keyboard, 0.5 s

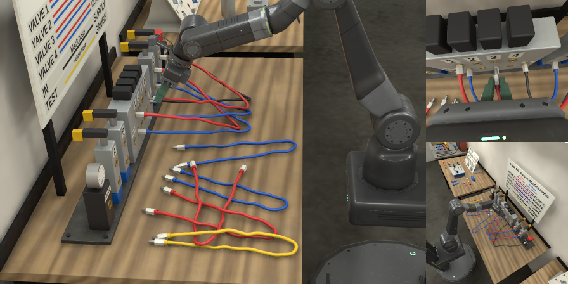R -193 891 1620, -49 87 6, 12 0 99, 13. Base. Camera 1025, -3 54 84, 100 5 0

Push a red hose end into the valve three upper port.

> a11 r1 w1 x13
